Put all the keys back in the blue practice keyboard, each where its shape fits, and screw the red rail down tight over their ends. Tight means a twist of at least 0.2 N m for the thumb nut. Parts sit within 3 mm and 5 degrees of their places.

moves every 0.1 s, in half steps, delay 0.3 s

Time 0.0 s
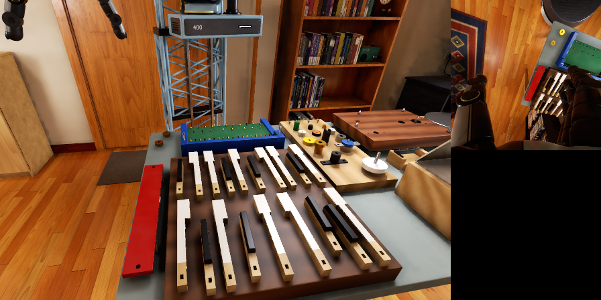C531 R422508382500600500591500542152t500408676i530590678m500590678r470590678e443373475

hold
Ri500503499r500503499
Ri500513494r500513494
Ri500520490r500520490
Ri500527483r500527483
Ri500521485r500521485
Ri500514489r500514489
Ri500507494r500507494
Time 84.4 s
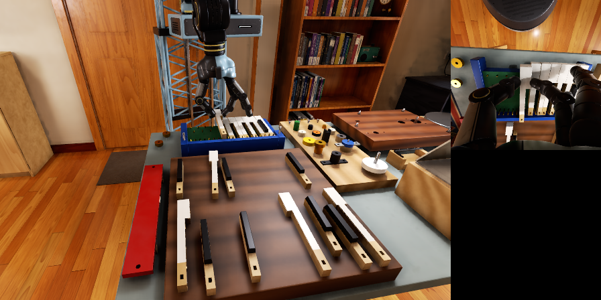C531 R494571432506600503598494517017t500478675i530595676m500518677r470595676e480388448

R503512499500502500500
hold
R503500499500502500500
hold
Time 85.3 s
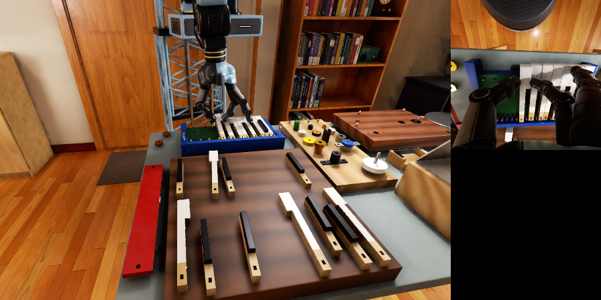C531 R495575432506600503598494516017t500478675i530595676m500518677r470595676e481392444

hold
Rt500500499m500501500
Rt500499500m500501500
Rt500497500m500503500
Rm500504500
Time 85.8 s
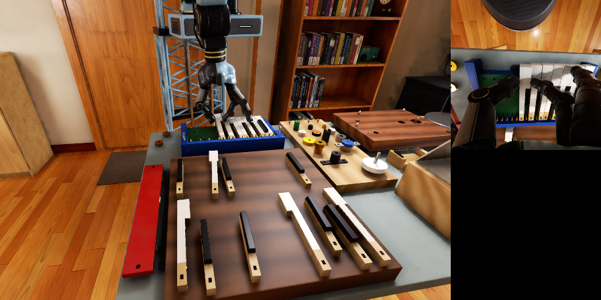C531 R495575432506600503598494516020t500476676i530595676m500519677r470595676e481392444

hold
Rt500500499m500503500
R500492500
R500474500t500501500m500501500
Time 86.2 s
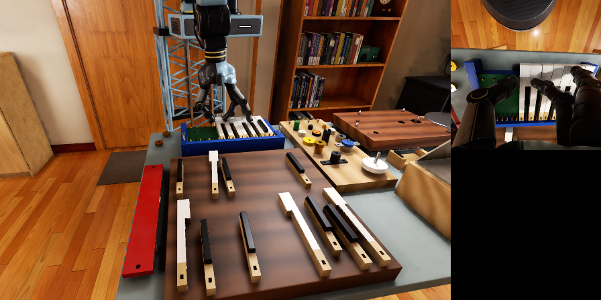C531 R495575432506600503598494516024t500473676i530595676m500521677r470595676e481392444

R508462484i500512494m500501501r500512494
R521460454t500500501i500520489r500520489
R535472423500502500500t500499501i500520488m500501501r500520488
R544488405i500516489r500516489e521512489
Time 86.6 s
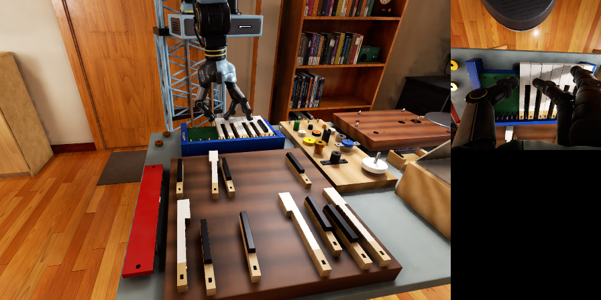C531 R495572432506600503598494516027t500474675i530595676m500524677r470595676e481388448

R548498398i500511491r500511491e524524477
R548502395499502497500i500507494r500507494e521530473
R548500395i500503497r500503497e519532472
R547500397i500505496r500505496
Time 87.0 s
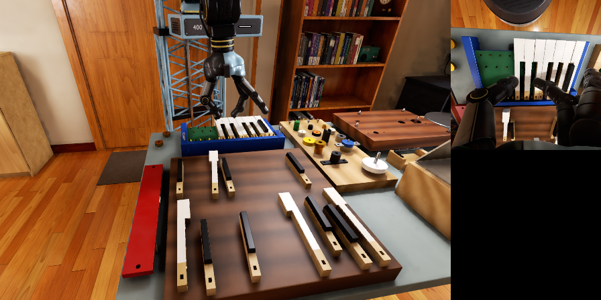C531 R501567418506600503599494515029t500473676i530617664m500525678r470617663e483388448

R549500397498502499500
R549502397r500503497
R547500397497502498500i500501499
R547500397
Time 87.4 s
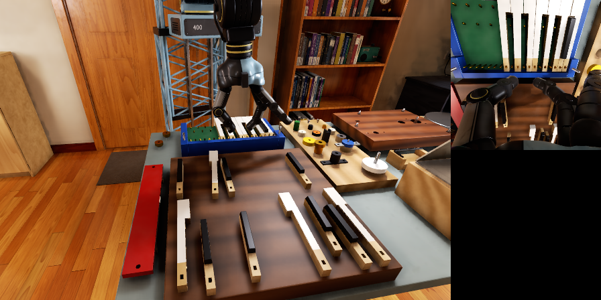C531 R512567396507600503599493515029t500473676i530621660m500525678r470622660e487395442

R549500397
R549502397499502497500
R547502397
R547500397497502498500e529562468
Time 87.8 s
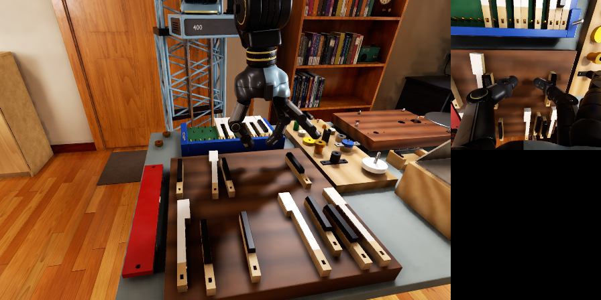C531 R522567374507600502599492513029t500473676i530625657m500525678r470624657e492404435

R548500398e530566469
R549502401497502498500e527572467
R536508419e519566472
R521518450e513552480
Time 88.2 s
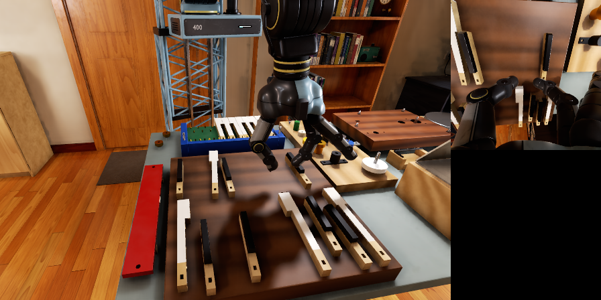C531 R534567349509600502599491512029t500473676i530625657m500525678r470625657e498421426

R512518477e506530490
Re504508498
hold
hold
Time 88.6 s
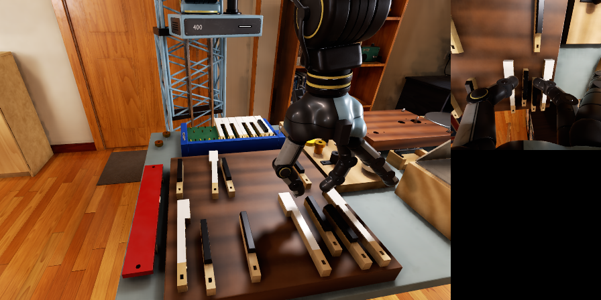C531 R540568335509600502599491511029t500473676i530625657m500525678r470625657e501432421

hold
hold
Rt500504500m500497500
Rt500505500m500495500
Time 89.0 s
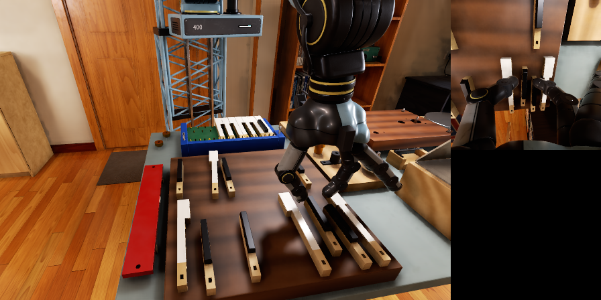C531 R541569334509600501599491511029t500473676i530625657m500525678r470625657e502433421

Rt500502500m500499500
Rt500504498i500498501m500494498r500498501
Rt500502500i500500499m500499500r500501500
Rt500503499i500501500m500496499r500500501
Rt500506498i500497503m500492497r500497503
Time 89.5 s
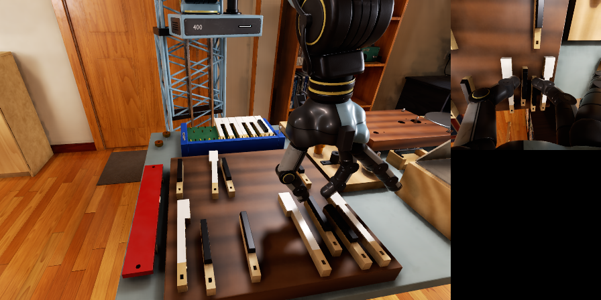C531 R541569334509600501599491511022t500476676i530625657m500522678r470625657e502433421

Rt500510497i500494505m500486495r500493506
R501504498t500499501i500501499m500502501r500501499
R500510496m500507503r500505496
R500518496m500509504r500505496
